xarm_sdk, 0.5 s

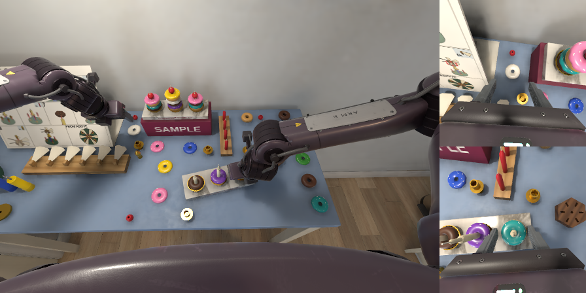R 418 -85 55, 41 9 -91, 21 -98 0, 64. L 602 346 122, 43 0 -90, 2 -100 1, 70. Base. Head -2 56. Camera 127 -1 638, 55 -2 -83, -4 -100 0
right.set_servo_cartesian([417.8, -84.9, 55.2, 179.9, -24.8, 12.2])
right.set_gripper_position(493)
left.set_servo_cartesian([601.6, 345.8, 121.8, 179.6, -25.2, 1.5])
left.set_gripper_position(540)
base.move(0.0, 0.0, 0.0)
head.move(-2.1, 56.1)

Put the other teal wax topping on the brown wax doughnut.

right.set_servo_cartesian([403.3, -101.3, 101.9, 179.9, -24.8, 12.2])
left.set_servo_cartesian([601.6, 345.7, 121.9, 179.7, -25.2, 1.4])
base.move(0.0, 0.1, 0.0)
